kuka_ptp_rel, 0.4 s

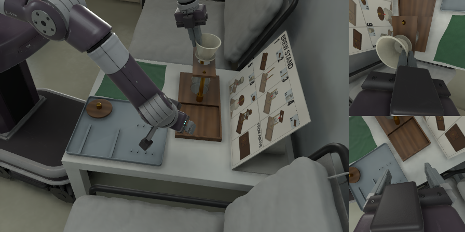R joints 2 62 18 57 49 51 -120, 590 -77 159, 8 58 -81, 99 -13 0, 92. L joints 6 27 36 80 1 18 -91, 548 240 224, 31 3 -95, -94 -10 -32, 7. Torso joints 476. Base. Camera 743 -652 844, -18 65 -74, 94 34 6

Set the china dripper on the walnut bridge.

L: PTP_REL {A1 0.06, A2 0.59, A3 0.81, A4 0.09, A5 -0.07, A6 -2.04, A7 -0.02}
L: GRIP(0.1)
